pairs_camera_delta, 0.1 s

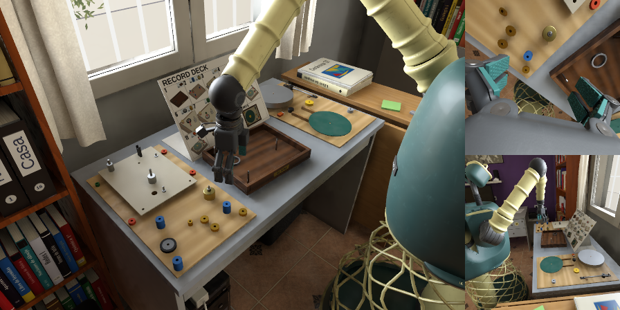R -3 34 921, 4 77 64, 30 -62 73, 112. Base. Camera 734, -1 -79 -61

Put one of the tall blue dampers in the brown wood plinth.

position x=-4 y=+19 z=-12 rotation rx=-1.5 ry=-0.2 rz=+1.1
